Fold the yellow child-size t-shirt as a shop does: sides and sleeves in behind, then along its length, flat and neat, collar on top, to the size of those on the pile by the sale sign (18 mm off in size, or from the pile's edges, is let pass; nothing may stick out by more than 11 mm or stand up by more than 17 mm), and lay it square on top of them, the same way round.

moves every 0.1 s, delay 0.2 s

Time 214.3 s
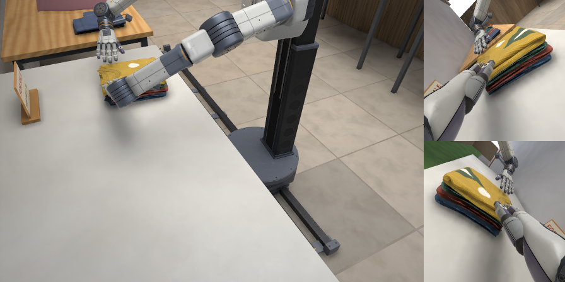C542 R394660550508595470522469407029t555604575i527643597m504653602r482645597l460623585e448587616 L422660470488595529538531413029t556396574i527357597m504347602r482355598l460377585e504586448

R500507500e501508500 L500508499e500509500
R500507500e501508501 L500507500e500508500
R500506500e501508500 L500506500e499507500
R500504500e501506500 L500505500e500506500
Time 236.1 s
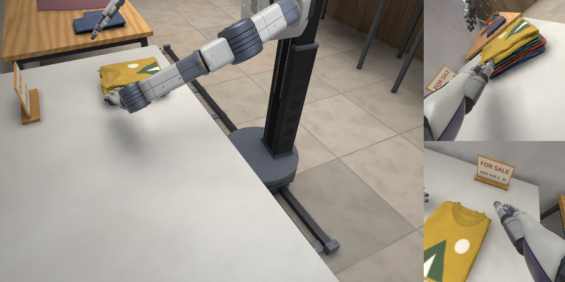C542 R408625542529592474407521469029t555604575i527643597m504653602r482645597l460623585e456553633 L429657457487597522551525418030t556396574i527357597m504347602r483355597l460377585e517583436

L503482505495492496500e513479493
L502481506495491496500e511478495
L502480506494491495500e509478497
L502479507494491495500e507478499
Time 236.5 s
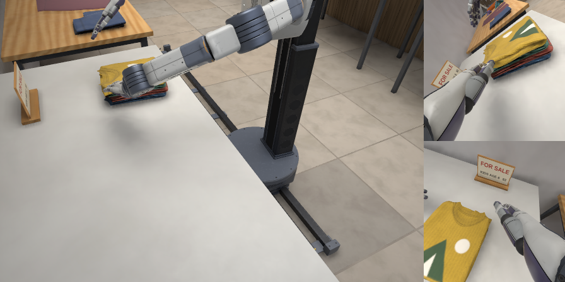C542 R408625543529592474407521469029t555604575i527643597m504653602r482645597l460623585e456553633 L430650458491599513562516423030t556396574i527357597m504347602r483355597l460377585e522574433

L502479508494490494500e504476502
L501480509494489493500e501473506
L500480510495489493500e499474508
L500481510495489493500e497475510
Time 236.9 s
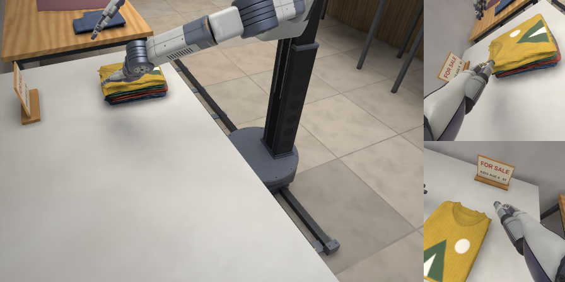C542 R408625543529592474407521469029t555604575i527643597m504653602r482645597l460623585e456553633 L432641461498600503574504432030t556396574i527357597m504347602r483355597l460377585e524564434

L499482510495489494500e496477511
L499484510495490494500e495479512
L499485510496491494500e493481513
L498486510496492495500
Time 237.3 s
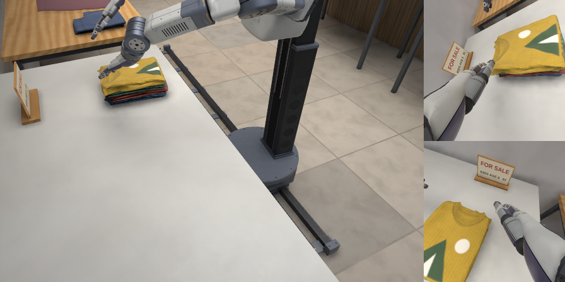C542 R408625543529592474407521469029t555604575i527643597m504653602r482645597l460623585e456553633 L432634465507600496583492445030t556396574i527357597m504347602r483355597l460377585e522555439

L498489508496493495500
L498491507497494496500
L499494504
hold
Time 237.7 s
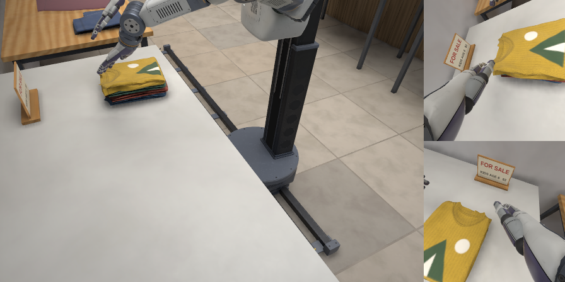C542 R408625543529592474407521469029t555604575i527643597m504653602r482645597l460623585e456553633 L431629469515599492588483455030t556396574i527357597m504347602r483355597l460377585e519547445

L500500499500499500500
hold
L500500501500500500500
R500500501 L501500501
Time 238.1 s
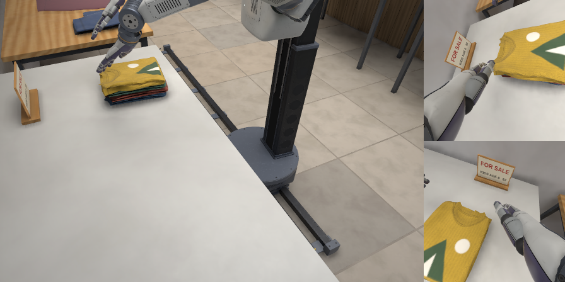C542 R408625542529592474407521469029t555604575i527643597m504653602r482645597l460623585e456553633 L431628469515599492588483456030t556396574i527357597m504347602r483355597l460377585e519546445

R503497503 L506497500
R506494506e503500510 L512493499
R510490510e505502517 L518488499
R514488513 L523486500
